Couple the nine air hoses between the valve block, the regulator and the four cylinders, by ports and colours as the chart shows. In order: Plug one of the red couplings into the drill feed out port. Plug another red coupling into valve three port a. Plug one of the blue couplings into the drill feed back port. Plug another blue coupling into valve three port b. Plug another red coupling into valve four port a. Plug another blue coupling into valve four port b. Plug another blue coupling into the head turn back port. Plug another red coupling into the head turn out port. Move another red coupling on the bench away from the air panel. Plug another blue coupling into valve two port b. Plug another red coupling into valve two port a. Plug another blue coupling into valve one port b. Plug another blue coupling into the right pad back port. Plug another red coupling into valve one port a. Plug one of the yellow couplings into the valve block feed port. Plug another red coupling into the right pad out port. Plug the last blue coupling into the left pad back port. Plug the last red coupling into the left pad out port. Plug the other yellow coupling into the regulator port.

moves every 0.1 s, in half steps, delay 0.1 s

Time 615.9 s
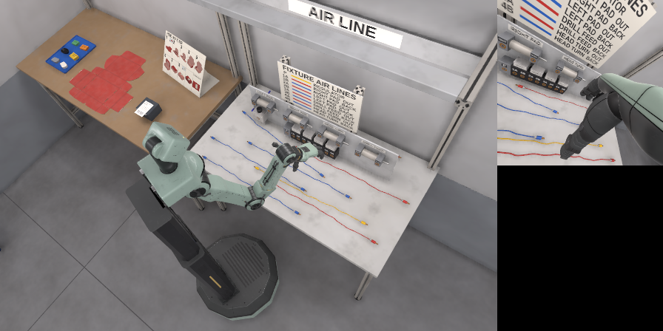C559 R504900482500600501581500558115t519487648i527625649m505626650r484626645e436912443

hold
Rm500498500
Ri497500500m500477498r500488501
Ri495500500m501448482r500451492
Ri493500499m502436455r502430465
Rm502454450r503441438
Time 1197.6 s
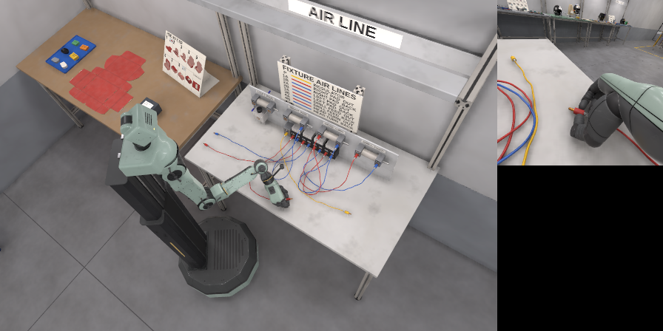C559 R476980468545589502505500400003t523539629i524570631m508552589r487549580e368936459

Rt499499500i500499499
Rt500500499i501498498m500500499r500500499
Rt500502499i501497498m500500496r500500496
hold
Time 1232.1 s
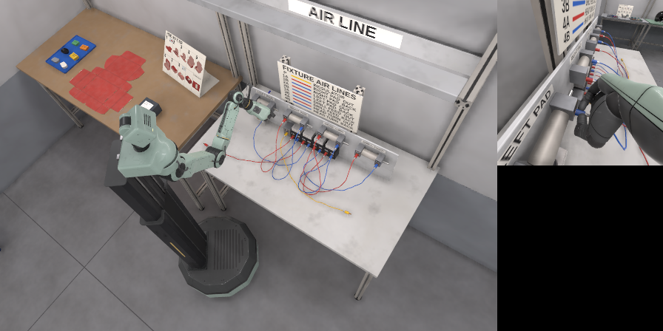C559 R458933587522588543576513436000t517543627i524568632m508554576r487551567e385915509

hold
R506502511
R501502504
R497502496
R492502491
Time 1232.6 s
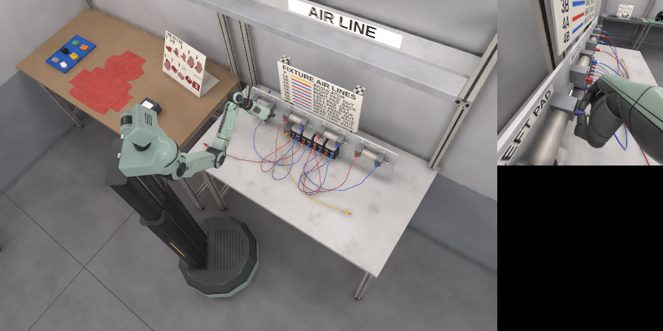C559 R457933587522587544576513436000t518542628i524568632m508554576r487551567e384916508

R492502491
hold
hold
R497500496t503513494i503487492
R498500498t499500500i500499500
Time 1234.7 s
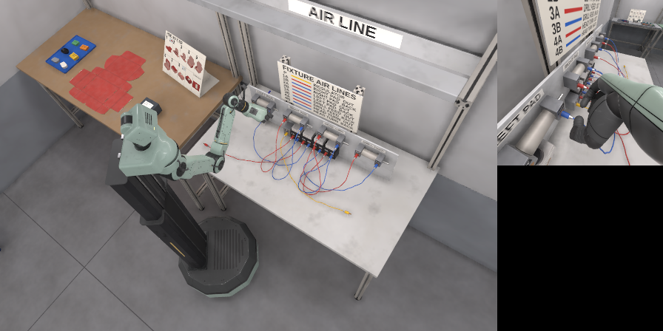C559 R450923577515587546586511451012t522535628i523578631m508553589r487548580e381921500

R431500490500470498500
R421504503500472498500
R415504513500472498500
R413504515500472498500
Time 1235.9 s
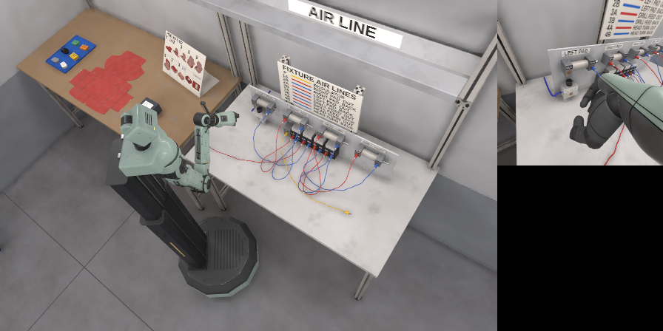C559 R395930578488588546598505517012t522535628i523578631m508553589r487548580e361934477

R431550490500470500500
R433554489500470498500
R437556488500470498500
R439560488500470500500
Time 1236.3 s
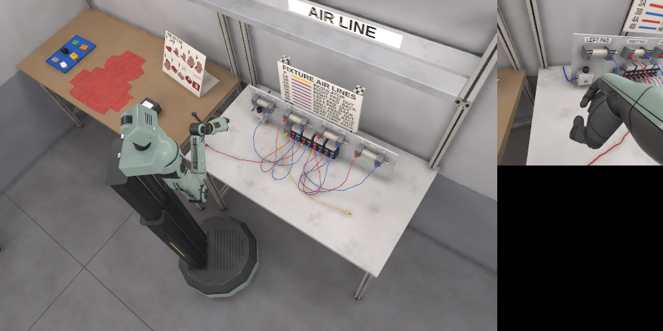C559 R380942575480589542592503538012t522535628i523578631m508553589r487548580e357936463

R439562488502468500500
R443562489502468498500
R448564491500468498500
R450568490500470498500
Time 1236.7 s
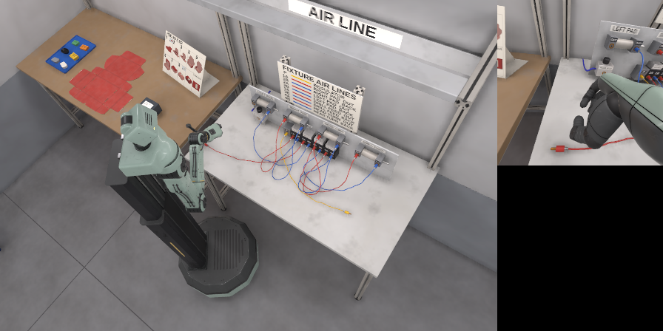C559 R367956573472589535580502560012t522535628i523578631m508553589r487548580e356936451

R454570490500470498500
R462566490500472500500
R470558493502476500500
R479546494502482500500
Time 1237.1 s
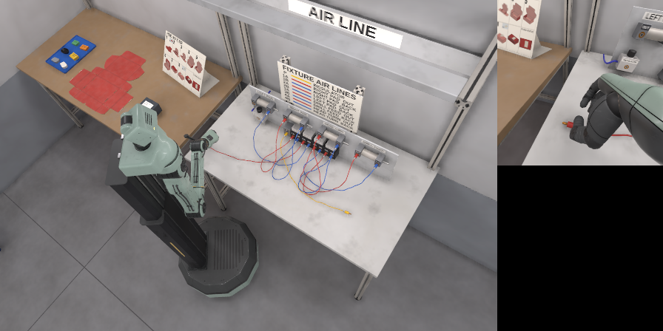C559 R357970571466590529566501575012t522535628i523578631m508553589r487548580e356936445

R487530496500488500500
R494516499
hold
hold
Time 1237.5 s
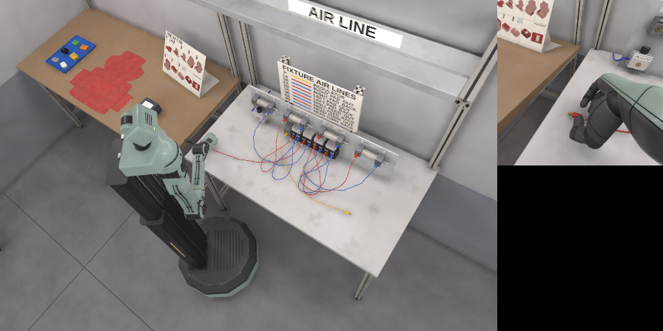C559 R355974570465590527562501579012t522535628i523578631m508553589r487548580e356936444

hold
R502504500
R502508500
R500510500
R500512502
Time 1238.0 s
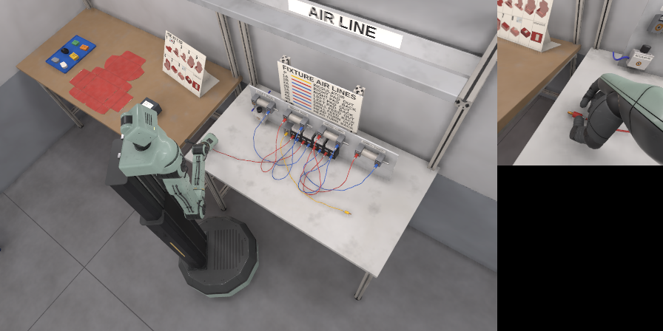C559 R356976570465590527562501579012t522535628i523578631m508553589r487548580e356936443

R500512502
R500510500
R500510500
R500508500
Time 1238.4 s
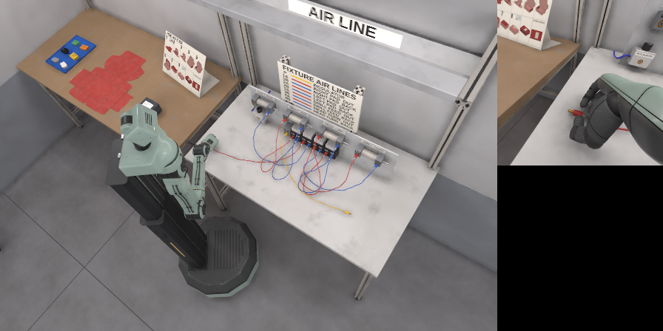C559 R356978570465590527562501579012t522535628i523578631m508553589r487548580e356936443

hold
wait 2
R500502500
R500504500
R500504500
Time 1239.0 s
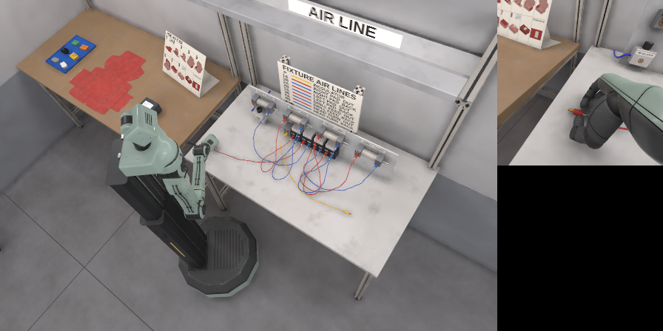C559 R356979570465590527562501579012t522535628i523578631m508553589r487548580e356936443

R500504500
hold
R500502500
R500504500
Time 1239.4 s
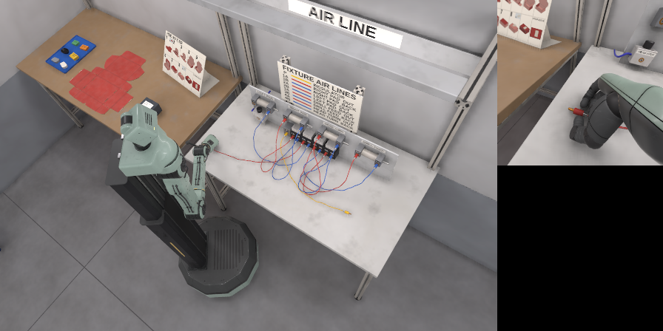C559 R356980571465590527562501579012t522535628i523578631m508553589r487548580e356936443

R500504500
hold
R500504498
hold
hold
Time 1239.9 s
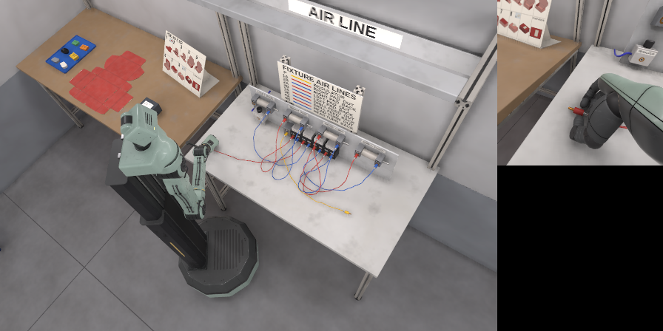C559 R356980570465590527562500579011t523535628i523578630m508553589r487548580e356936443

hold
Rt499502500i500497500
Rt500504500i501495500
R500504500
Ri501495500
Ri500496501
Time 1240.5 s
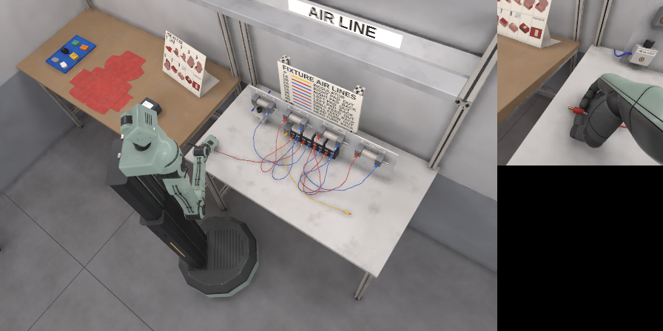C559 R356981570465590527562501579006t523538628i524574630m508553589r487548580e356936443

R500502500t499501501i500496501
Rt499502501i500495501
Rt499503500i500495500
Rt500500499i500499499
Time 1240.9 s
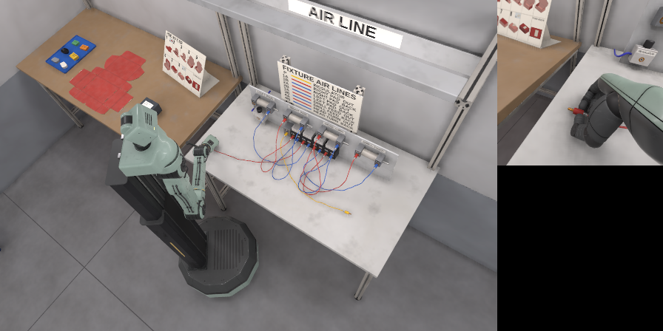C559 R356980571465590527562500579002t523539629i524569632m508553589r487548580e356936443

Rt500503498i501498497m500500497r500500497
Rm500499496r500500496
Rt500504499i501496498
Ri500496499m500500496r500500496
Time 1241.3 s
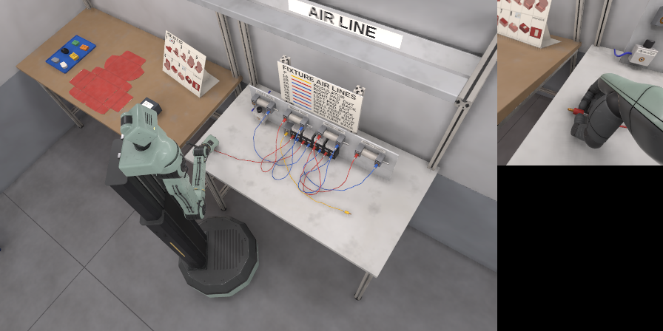C559 R356981570465590527562501579001t523540628i525568630m508552586r487548577e356936443

Rm500500496
Rm500500496r500500497
Rm500500496r500501497
hold
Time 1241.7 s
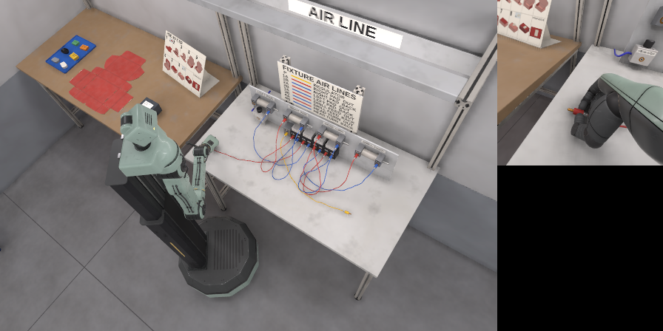C559 R356981570465590527562501579001t523540628i525568630m508552582r487548573e356936443

R500500500t500506498i501494497m500501498r500501498
R500496500t501510496i502491495r500501498
R500490500m500501498
R500486500t501506498i501495498m500501497r500501498
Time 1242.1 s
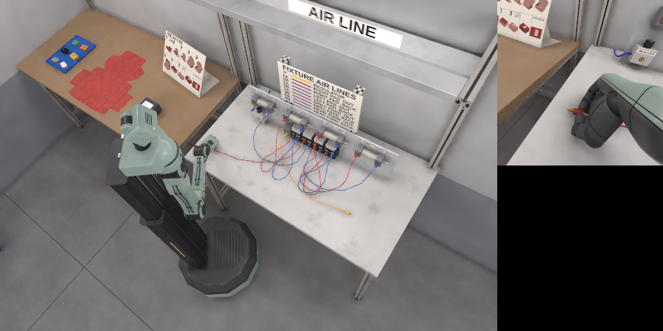C559 R356980570465590527562501579000t522541628i525567630m508553579r487550570e356936443

R500486500t501504498r500501498
R500484502
R500484502r500501499
R500484500
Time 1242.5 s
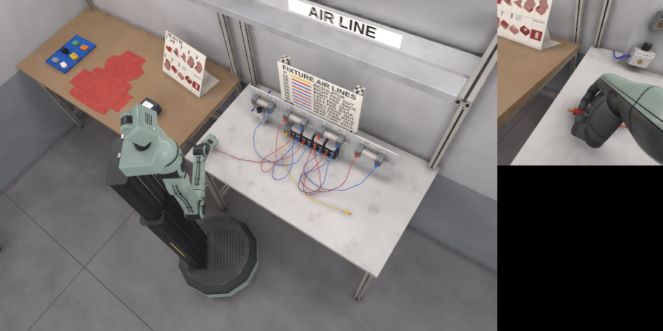C559 R356977571465590527562501579001t523541628i525568631m508554576r487551568e356936444

R500488500
R500494500
hold
hold
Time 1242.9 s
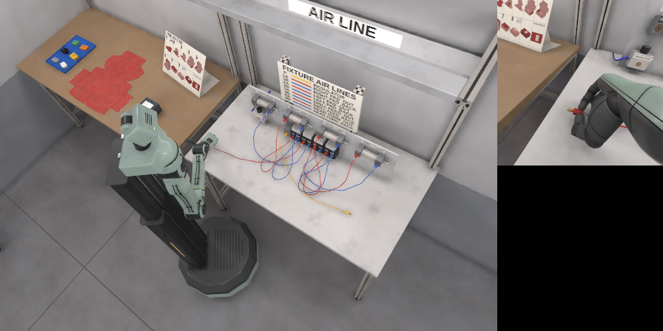C559 R356975570465590527562501579001t523541628i525568631m508554576r487552567e356936444

R506490501500502502500
R512480500502506502500
R518468501505510503500
R527458502505512505500
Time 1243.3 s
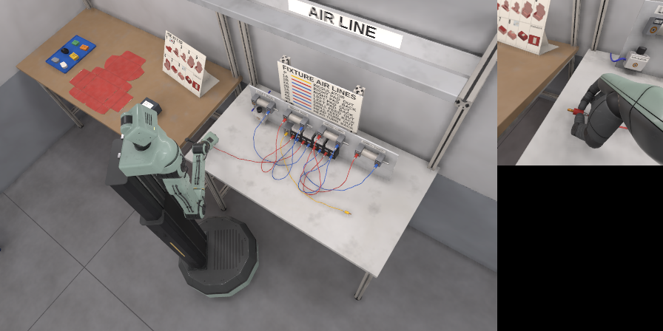C559 R358970571464588530565500576001t523540628i525568631m508554576r487552567e356936444

R535450504507516507500
R539444505507520507500
R543446505507522507500
R543450505507526505500t501506498
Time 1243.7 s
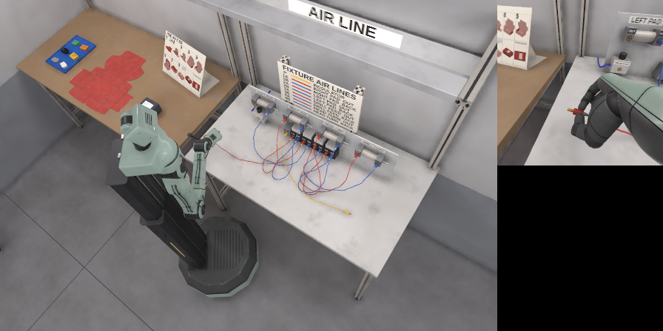C559 R367959572465585540575500566001t523540628i525568631m508554576r487552567e355936445

R543452505505530503500t501507497i501493496
R544454507502534502500t501508497i501492496
R544458507502536500500t502509496i502491495
R544460509502536500500t502511496i502490495
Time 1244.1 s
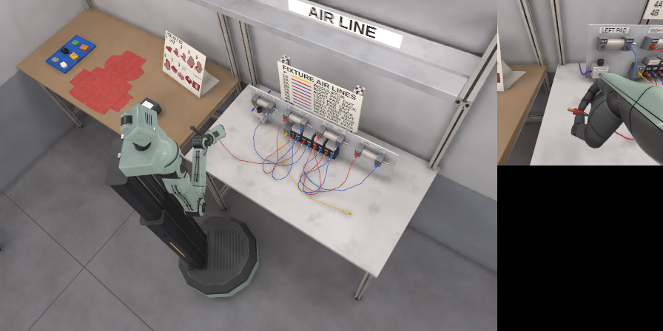C559 R377948573474583550589500545001t523541628i525567630m508554576r487552567e356936449

R546462508500536500500t502511495i502490494
R546464508500536500500t501512495i502489494
R546468510500536500500
R547472512500536498500
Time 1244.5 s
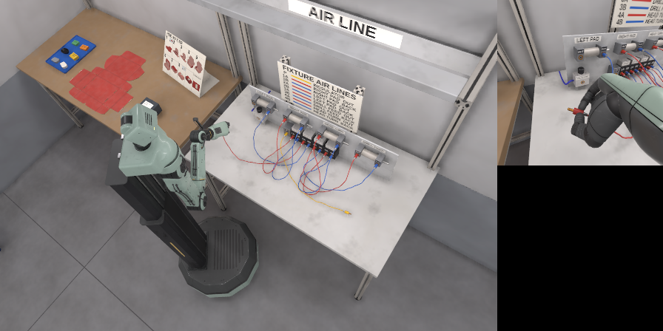C559 R388940576489582556598501519000t523541628i525567631m508554576r487552567e357936459

R545476515500536500500
R543480515500534502500
R543484515498534502500
R545484515497536505500t501510496i501490495
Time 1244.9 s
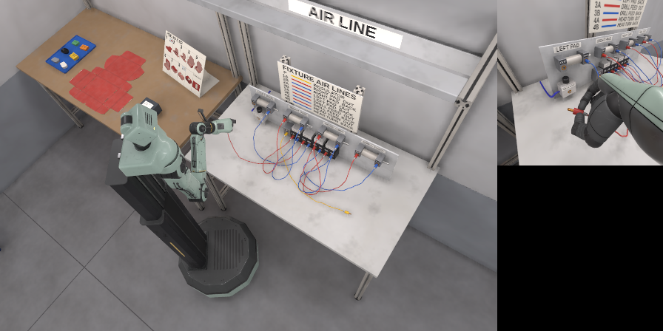C559 R399936579503582558600502492000t523541628i525567631m508554576r487552567e358935471

R545484515495536507500t501511495i501489494
R543486515495534507500t502512495
R543488517495534505500
R546490520495536505500
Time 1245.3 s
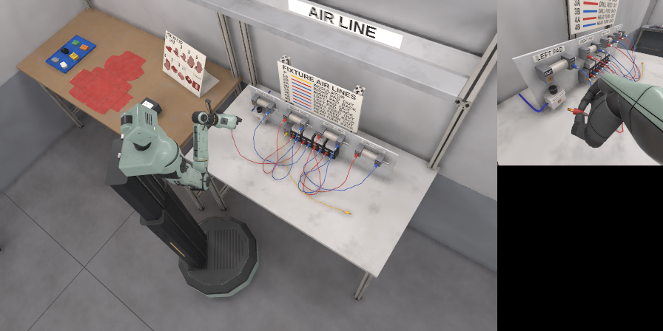C559 R409933582513584553594507466000t523542628i525567631m508554576r487552567e361931487

R549492526497536507500
R552498530497534507500
R554502533497532509500
R552506540497528509500
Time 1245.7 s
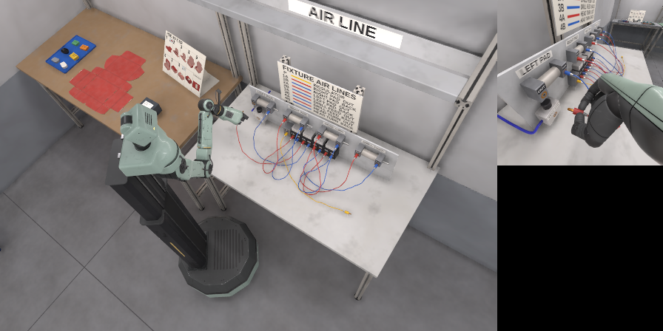C559 R421932588522586547581511442000t523542628i525567631m508554576r487552567e367923502

R546506543497518505500
R535504541498508502500
R524502532
R514502522
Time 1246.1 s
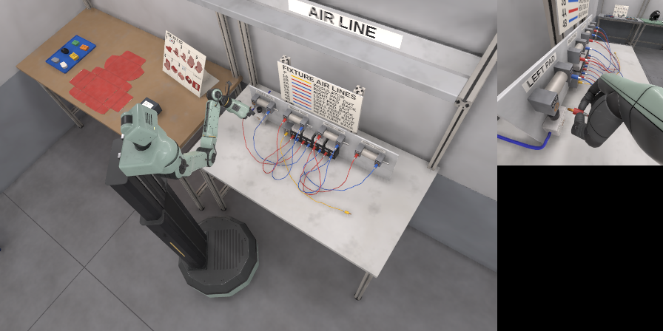C559 R430934597523587543575512435000t523542628i525567631m508554576r487552567e371916513

R508500509
Rt502510495i502490495
R500500500t501506497i501494497m500500499
Rt501505498i501495498
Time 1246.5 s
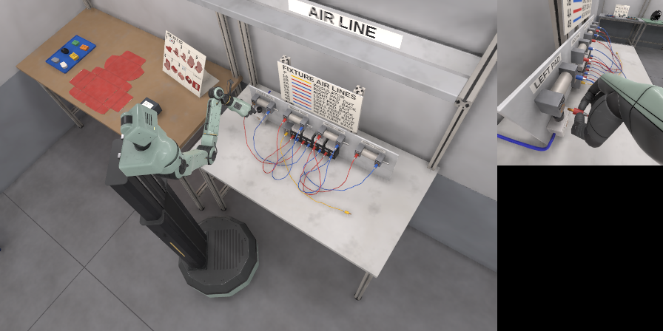C559 R431934598523587543575512435000t523542628i524567631m508554576r487552567e372915513

Rt501506497i501494497
R502500502
R505500505498498502500
R505500505496498503500
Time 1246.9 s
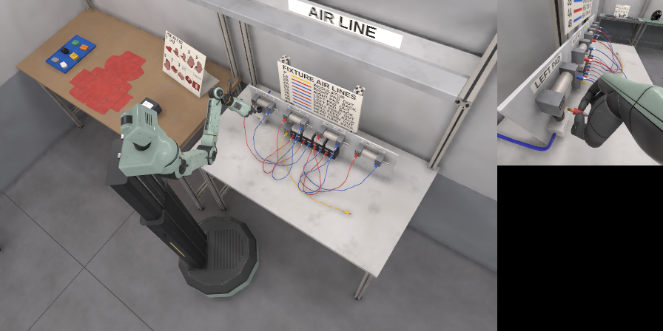C559 R431934599522587543575512436000t523541628i524568631m508554575r487552567e372915514

R505500505496498503500i501493496
R505500507
R505498507
hold
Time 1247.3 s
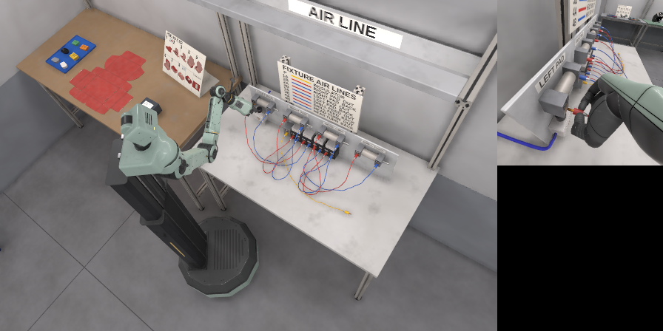C559 R432934600521588542576512436000t523541628i524567631m508554575r487552567e374913516

R502500502
hold
R502500502
hold
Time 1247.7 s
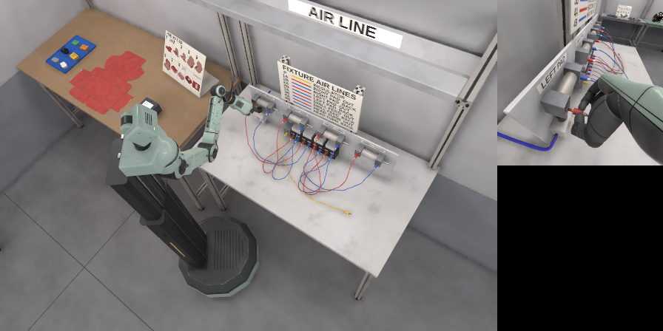C559 R433934600521588542576512436000t523541628i524567631m508554575r487552567e374913516

R500500502
R500500502
R502498502
R503498504
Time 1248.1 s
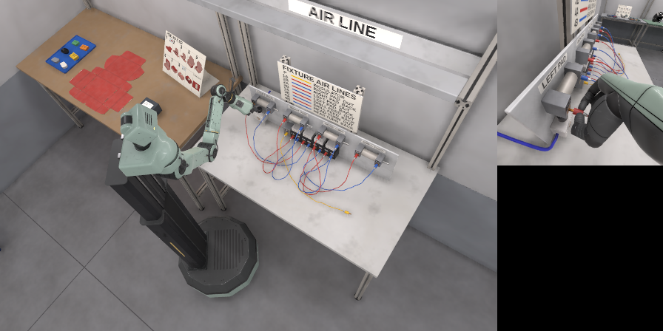C559 R433934601521588542576512436000t523541628i524567631m508554575r487552567e374912516

hold
R503500504t501508497
R503500504t502509496i502491495
R503500504t502511496i502490495
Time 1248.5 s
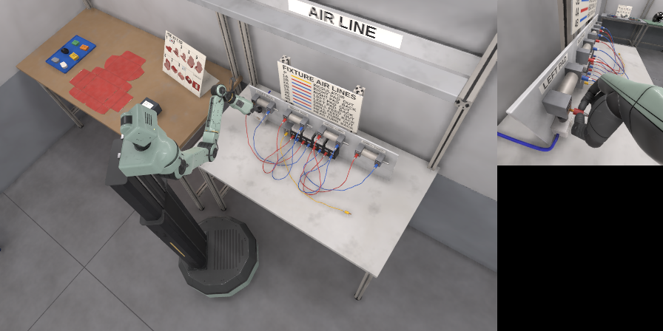C559 R433934601521588542576512436000t522541628i525567631m508554575r487552567e374912517

R500500500t502512494i502488493
hold
Rt502512494
hold
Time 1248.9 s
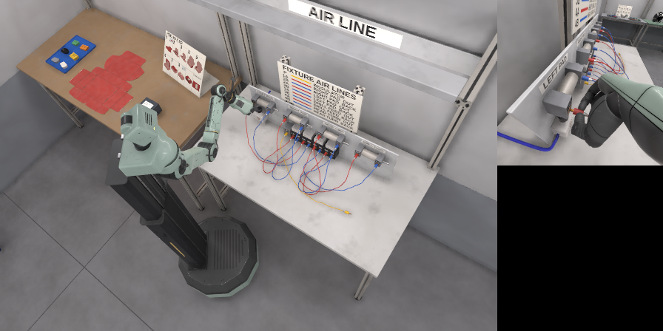C559 R433934601521588542576512436000t523541628i524567631m508554575r487552567e374912517

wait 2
Rt502510495i502490495
R500498502498500500500t502511495
hold
R502500502t502512495i502489494
R503500504t502514493i503487492
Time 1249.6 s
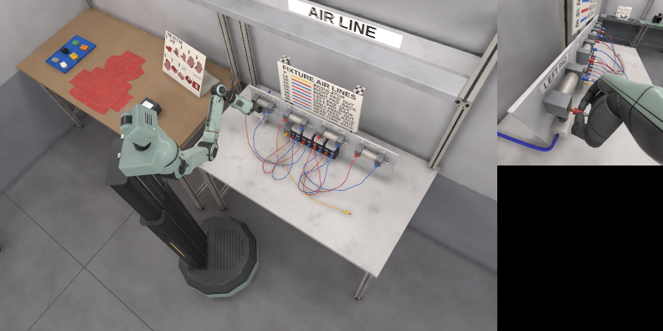C559 R433934601521589541576512436000t523542628i525567631m508554575r487552567e374912517

Rt503517492i504484491
R503498504t503519490i503482489
R503498506t503521488i503480487
R505498505t504523486i505478485
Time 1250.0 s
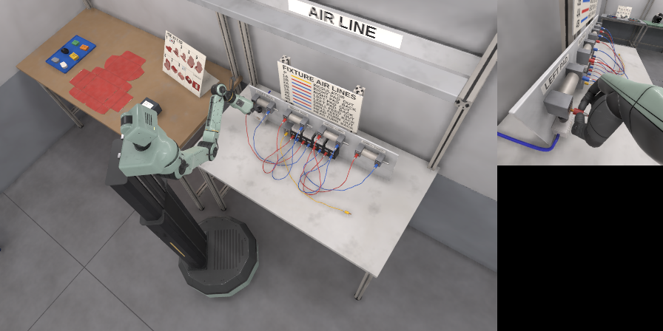C559 R434934602521589541576512436000t522542629i525567631m508554575r487552567e374911518

R505498505
R505498507
R508498509
R508498509
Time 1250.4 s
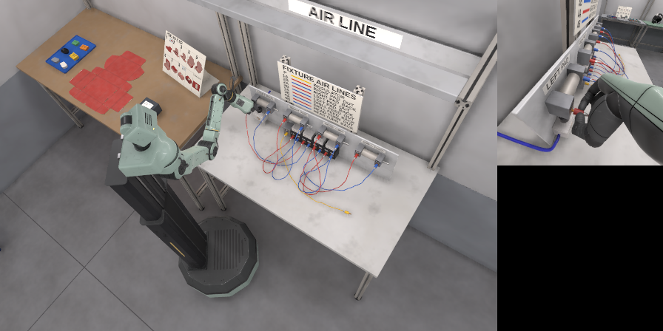C559 R434934602521589541576512436000t522542628i524567631m508554575r487552567e375911518

R508498511
R508500511
R508500511
R508500511
